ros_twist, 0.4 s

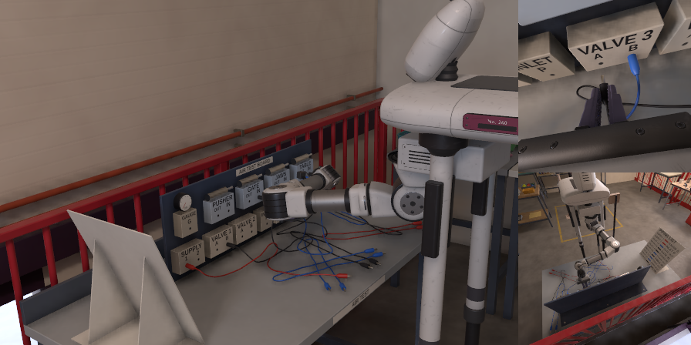R 791 -242 65, 65 0 -76, 1 -100 0, 12. Base. Camera -361 1349 824, 61 -74 -29, -78 -62 -4

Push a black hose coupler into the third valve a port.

twist: {linear: {x: 0.054, y: -0.002, z: -0.002}, angular: {x: 0.00, y: 0.00, z: 0.00}}
gripper: {position: 0.000}
cmd_vel: {linear: {x: 0.000, y: 0.000}, angular: {z: 0.000}}
